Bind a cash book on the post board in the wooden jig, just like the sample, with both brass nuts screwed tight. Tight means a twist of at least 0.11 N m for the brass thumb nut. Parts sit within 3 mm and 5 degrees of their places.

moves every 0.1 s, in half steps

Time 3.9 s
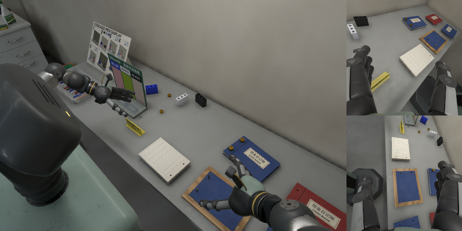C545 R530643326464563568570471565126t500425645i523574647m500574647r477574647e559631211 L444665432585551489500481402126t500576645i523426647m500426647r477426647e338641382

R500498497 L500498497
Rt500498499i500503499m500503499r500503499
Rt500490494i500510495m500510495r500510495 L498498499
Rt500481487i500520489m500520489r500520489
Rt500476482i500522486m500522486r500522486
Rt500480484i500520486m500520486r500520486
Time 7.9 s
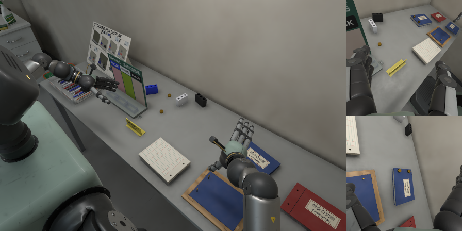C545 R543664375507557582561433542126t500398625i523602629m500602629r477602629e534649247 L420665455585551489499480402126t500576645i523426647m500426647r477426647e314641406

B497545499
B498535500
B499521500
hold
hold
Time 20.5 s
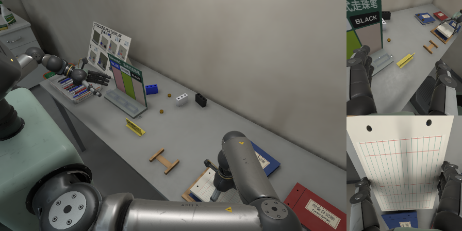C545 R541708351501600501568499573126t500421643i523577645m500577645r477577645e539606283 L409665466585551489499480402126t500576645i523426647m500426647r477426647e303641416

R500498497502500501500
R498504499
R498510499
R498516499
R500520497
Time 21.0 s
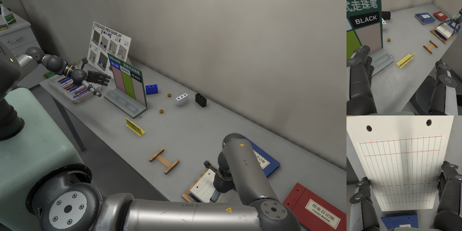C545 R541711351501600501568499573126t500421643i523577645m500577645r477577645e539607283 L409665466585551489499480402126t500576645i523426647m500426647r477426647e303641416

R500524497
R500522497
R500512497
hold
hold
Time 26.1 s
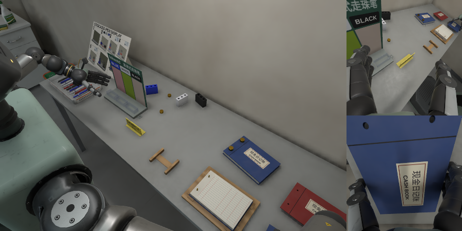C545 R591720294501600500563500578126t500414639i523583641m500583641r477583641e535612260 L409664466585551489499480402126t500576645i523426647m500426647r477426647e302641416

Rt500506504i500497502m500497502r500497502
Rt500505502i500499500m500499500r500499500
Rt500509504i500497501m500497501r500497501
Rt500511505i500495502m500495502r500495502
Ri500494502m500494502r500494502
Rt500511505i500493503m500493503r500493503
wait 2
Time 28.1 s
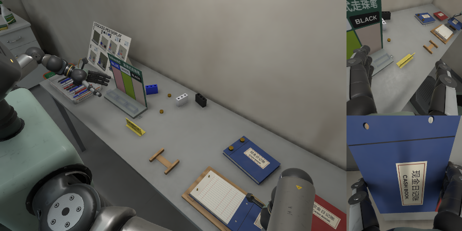C545 R570705318501600500565500576126t500417640i523582642m500582642r477582642e534606259 L409665466585551489499480402126t500576645i523426647m500426647r477426647e302641416

R416498589
R419498589502502501500e514494557
R418498590500504500500
R419498591
R422504586502502501500
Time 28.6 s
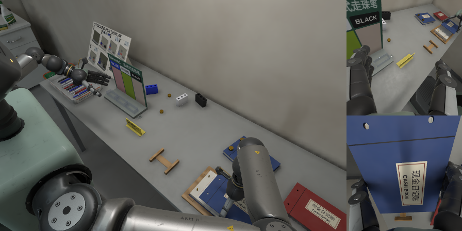C545 R548705343501600499568500574126t500417640i523582642m500582642r477582642e538605274 L409665466585551489499480402126t500576645i523426647m500426647r477426647e302641416

R441526563502502501500
R466542534
R485532514
hold
R500498497
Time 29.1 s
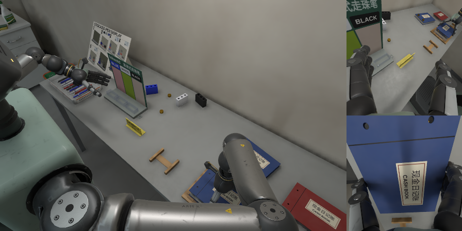C545 R542711351500600500568500573126t500417640i523582642m500582642r477582642e539609284 L409665466585551489499480402126t500576645i523426647m500426647r477426647e302641416

hold
R498500499
R501506498
R501510498
R500510497
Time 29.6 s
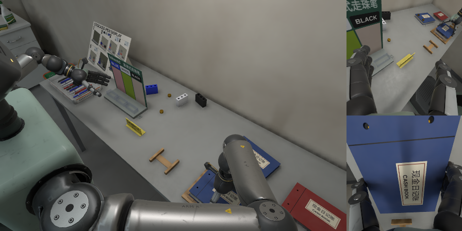C545 R542713351500600500568500573126t500417640i523582642m500582642r477582642e539610284 L409665466585551489499480402126t500576645i523426647m500426647r477426647e302641416

R500510497
R500514497
R500516497501500498500e500502506
R498510499
R498502499
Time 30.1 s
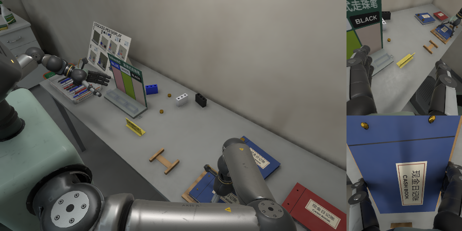C545 R542716351501600500568499573126t500417640i523581642m500582642r477582642e539611285 L409665466585551489499480402126t500576645i523426647m500426647r477426647e302641416

hold
hold
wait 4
R498502499t500505503i500497502m500497502r500497502 L482494482
Rt500499500i500500501m500500501r500500501 L465490464503502500500
Ri500500499m500500499r500500499 L446486446506504500500
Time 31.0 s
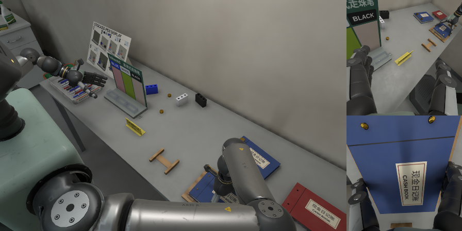C545 R542716351501600500568499573126t500414639i523583642m500583642r477583642e539611285 L404663461585552489499482402126t500576645i523426647m500426647r477426647e301643412

R500496497t500500499i500500499m500500499r500500499 L435484434507504498500e467500422
R500478497i500501499m500501499r500501499 L429484429504504498500e463490414
R497458500500496500500t500500499i500502499m500502499r500502499 L431484430504506498500e474496420
R491444513500472500500t500495496i500506496m500506496r500506496 L445486445504504498500e485502437
R488440526500452500500t500491494i500509494m500509494r500509494 L462490462503504500500e485488453
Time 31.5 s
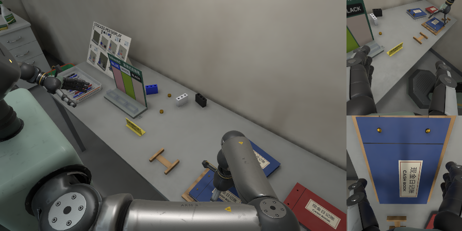C545 R540707353501600501557499582126t500413637i523586639m500586639r477586639e539607284 L387660445585551490496487401126t500576645i523426647m500426647r477426647e294644391

R492460519500464500500t500490493i500511493m500511493r500511493 L480494480e490486478
Le495492496
Ri500504497m500504497r500504497
hold
R498498499500500500500
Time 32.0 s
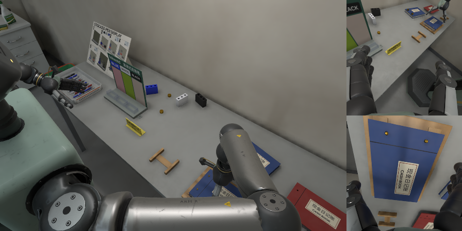C545 R540704354501600501548499588126t500404631i523595633m500595633r477595633e539604286 L385659443585551489495487401126t500576645i523426647m500426647r477426647e292642388

Rt500499499
hold
L498498496
hold
hold
hold
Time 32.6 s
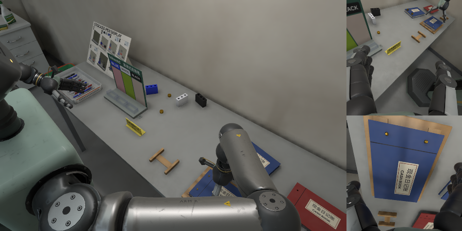C545 R540704355501600500548499588126t500404631i523595633m500595633r477595633e539604286 L385659443585551489495487401126t500576645i523426647m500426647r477426647e292642388

R487498521500456500500t500503503i500496502m500496502r500496502
R477498546500412500500t500507506i500493505m500493505r500493505
R472496558500394500500t500510508i500490507m500490507r500490507e495484567
R470496556500392500500t500512508i500489508m500489508r500489508e492480567
R470496556500392500500t500512508i500488508m500488508r500488508e491484566
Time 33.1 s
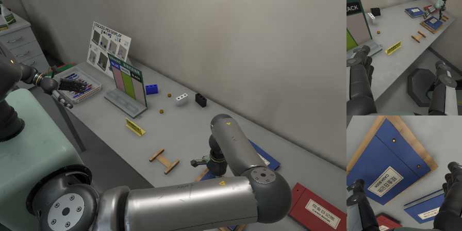C545 R534703366500600500477500597126t500412637i523586640m500586640r477586640e539601299 L385660443585551489495487401126t500576645i523426647m500426647r477426647e292642388

R473496553500394500500t500513508i500488507m500488507r500488507e487482568
R473498553500394500500t500512506i500488505m500488505r500488505
R473498553500394500500t500512503i500488502m500488502r500488502
R472496555500394500500t500509501i500489501m500489501r500489501
R473496553500396500500t500504500i500490500m500490500r500490500e475478563
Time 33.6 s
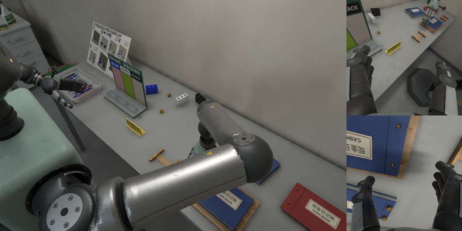C545 R526703381501600500406501534120t500429645i523567647m500567647r477567647e534597316 L385659443585551489495487401126t500576645i523426647m500426647r477426647e292642388

R473496553500396500500i500491500m500491500r500491500e471478565
R473496553502394501500t500502500i500490500m500490500r500490500e469480561
R473496553502394501500t500506500i500489500m500489500r500489500e465482562
R473498553500394500500t500509500i500489500m500489500r500489500e461484564
R472496555500392500500t500511500i500489500m500489500r500489500e463494558
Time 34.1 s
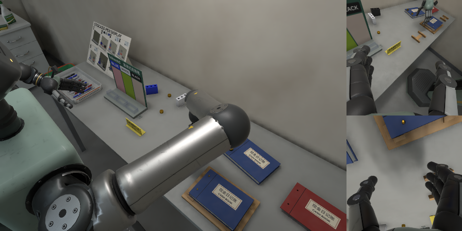C545 R519703397500600500421500439099t500435645i523552647m500552647r477552647e526591333 L385659443585551489495487401126t500576645i523426647m500426647r477426647e292642388

R473496553500394500500t500511500i500489500m500489500r500489500e465502554
R472498555502394501500t500511500i500488500m500488500r500488500e461498551
R474498552502400501500t500511500i500488500m500488500r500488500e463502547
R476496543500412500500t500511500i500488500m500488500r500488500e468504538
R483496533500432500500t500511500i500489500m500489500r500489500e477514530
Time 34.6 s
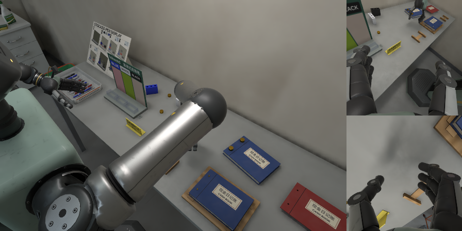C545 R511702411500600500502500400067t500450645i523535647m500535647r477535647e516591346 L385659443585551489495487401126t500576645i523426647m500426647r477426647e292642387

R491498516500464500500t500511500i500495500m500495500r500495500e490514515
Rt500511500i500496500m500496500r500496500
R500498497t500510500
Rt500511500i500498500m500498500r500498500
Rt500501500
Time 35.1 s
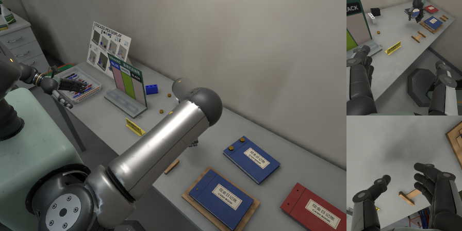C545 R510702414500600500518500402046t500464646i523528647m500528647r477528647e515593348 L385659443585551489495487401126t500576645i523426647m500426647r477426647e292642387

Rt500504499i500497500m500497500r500497500
Rt500503499i500499500m500499500r500499500
Rt500506500 B501502500
Rt500502500 B504507500
Rt500505499i500498499m500498499r500498499 B509516500
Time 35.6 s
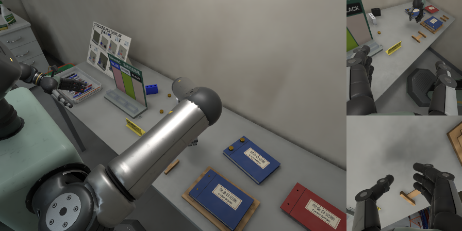C545 R510702415500600500518500402039t500469645i523526647m500526647r477526647e514593349 L385659445585551489495487401126t500576645i523426647m500426647r477426647e292642389

R499500502500498500500t500502500i500501500m500501500r500501500 B514524501
B519532501
B523539501
B525545500
B529550501
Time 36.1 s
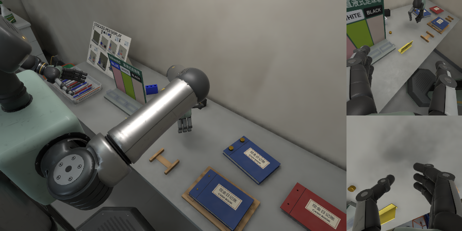C545 R504702439500600500519500402038t500471645i523527647m500527647r477527647e509593370 L379659468585551489495487401126t500576645i523426647m500426647r477426647e287642409

B531554501
B533557501
B534560501
B535560501
B535561501
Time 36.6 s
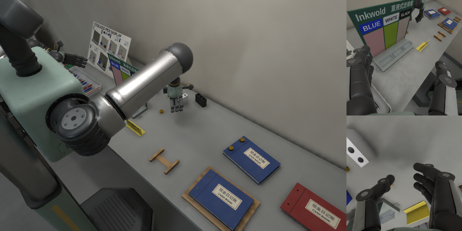C545 R495702475500600500519500402038t500471645i523527647m500527647r477527647e501593405 L370659504585551489495487401126t500576645i523426647m500426647r477426647e278642443

B533558501
B531555501
B529551501
B528547501
B525542501
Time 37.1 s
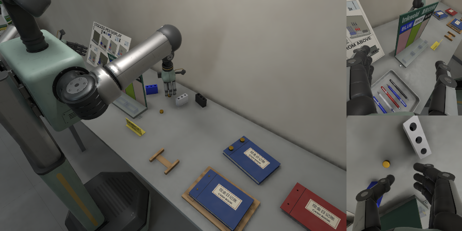C545 R487702507500600500520500402038t500471645i523527647m500527647r477527647e493593438 L361659535585551490496487401126t500576645i523426647m500426647r477426647e270642476

B520534500
B516528500
B511520500
B506511500
hold
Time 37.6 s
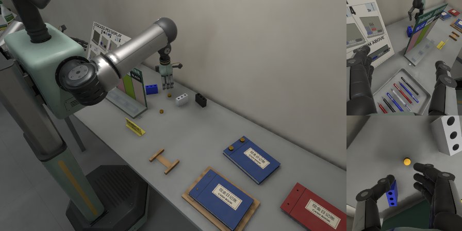C545 R484702520500600500520500402038t500471645i523527647m500527647r477527647e490593453 L358660548585551489496487401126t500576645i523426647m500426647r477426647e266642490

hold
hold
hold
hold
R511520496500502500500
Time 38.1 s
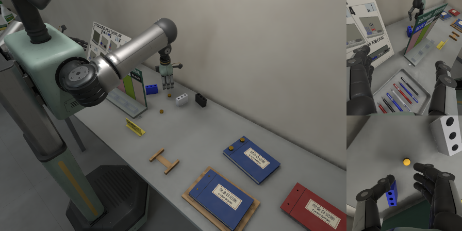C545 R484702520500600500520500402038t500471645i523527647m500527647r477527647e489593453 L358659548585551490496487401126t500576645i523426647m500426647r477426647e267642491

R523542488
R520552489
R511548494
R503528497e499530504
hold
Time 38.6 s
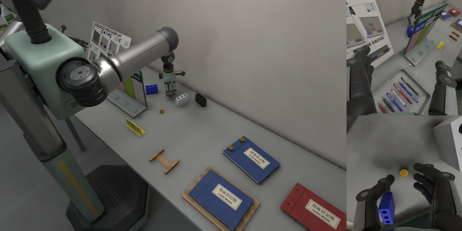C545 R488714518500600500519500402038t500471645i523527647m500527647r477527647e490601454 L358660548585551490496487401126t500576645i523426647m500426647r477426647e266642491

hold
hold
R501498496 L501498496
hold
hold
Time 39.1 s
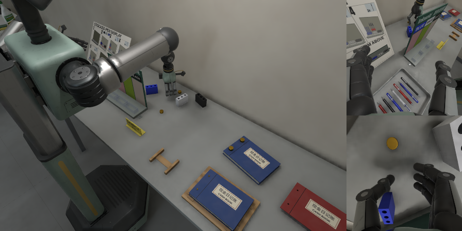C545 R488713518500600500519500402038t500471645i523527647m500527647r477527647e491602454 L359659547585551490496487401126t500576645i523426647m500426647r477426647e266643491

hold
hold
R522498511
R547498528e484530518
R566500539e472542529
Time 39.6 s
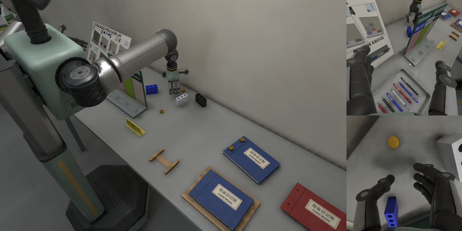C545 R495713522500600500519500402038t500471645i523527647m500527647r477527647e489604455 L358659547585551490496487401126t500576645i523426647m500426647r477426647e266642491

R572502542e458546543
R568498538e448548545
R550496528
R537494519
hold
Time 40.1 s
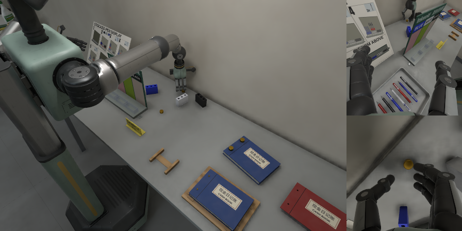C545 R503714530498600505514505401038t500471645i523527647m500527647r477527647e482614461 L358659546585551490496487401126t500576645i523426647m500426647r477426647e266642491

hold
hold
R556504485
R569512478
R504506498499496502500 B500500500
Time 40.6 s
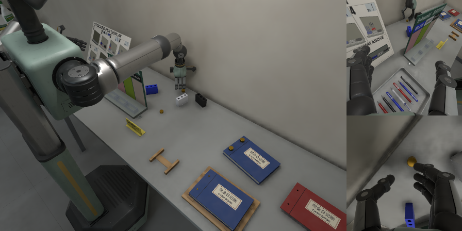C545 R503711533497599510505510401038t500471645i523527647m500527647r477527647e484613460 L357659547585551490496487401126t500576645i523426647m500426647r477426647e266642491

hold
R500530473
hold
hold
R499492489491516508500
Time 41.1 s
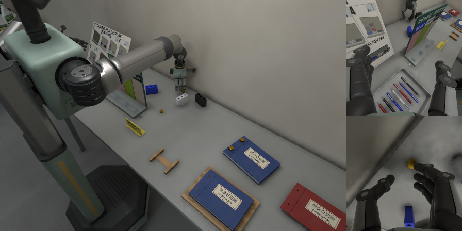C545 R503714532498600508507508401038t500471645i523527647m500527647r477527647e486613459 L358659547585551490496487401126t500576645i523426647m500426647r477426647e266642491

R499492486489540506500
R497492482486556504500
R499490480487566502500
R500490482489572501500
R505492483490574499500
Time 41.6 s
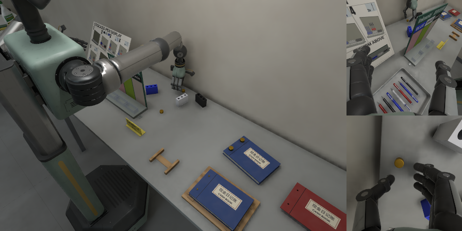C545 R503712528496600499451497413038t500471645i523527647m500527647r477527647e481616462 L358659547585551490496487401126t500576645i523426647m500426647r477426647e266642490

R508496488493574496500e476514516
R511500494495574496500e477512514
R515500495497572497500e478508513
R514498496498572499500e481506513
R514498496498562499500e486502507
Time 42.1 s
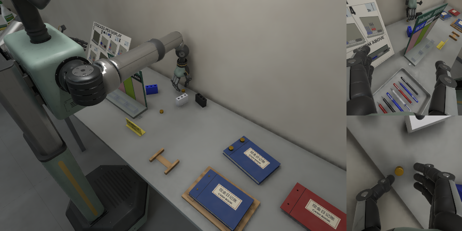C545 R506713527496600497407495463038t500471645i523527647m500527647r477527647e476618465 L358659547585551490496487401126t500576645i523426647m500426647r477426647e266642490

R511498496500548497500e488508508
R505498497500526497500e489508506
hold
hold
hold
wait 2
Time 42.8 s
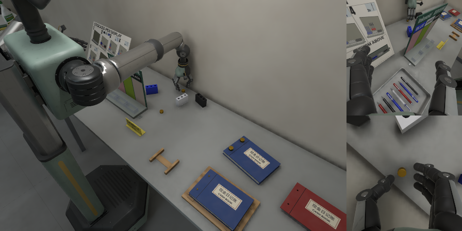C545 R508713527497600497402496479038t500471645i523527647m500527647r477527647e475619466 L358659547585551490496487401126t500576645i523426647m500426647r477426647e266642490

R498496493
R499496492
hold
hold
hold
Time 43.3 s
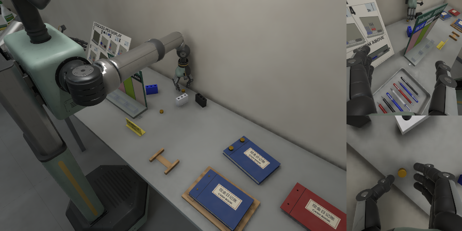C545 R508713527497600497402496479038t500471645i523527647m500527647r477527647e476619466 L358659547585551490496487401126t500576645i523426647m500426647r477426647e266642490

R501516498
R504532501
R502534501
R500526497e496514499
R500516494e505502497
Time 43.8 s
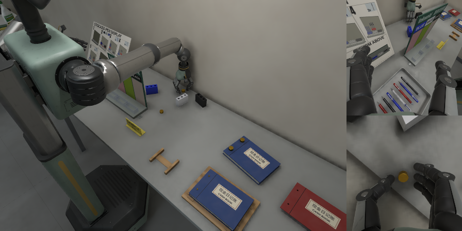C545 R508720528497600497402496479038t500471645i523527647m500527647r477527647e471625468 L358659548585551490496487401126t500576645i523426647m500426647r477426647e266642490

R500504494
hold
hold
R500500494t500501500i500498500m500498500r500498500
R501498493t500504500i500495500m500495500r500495500
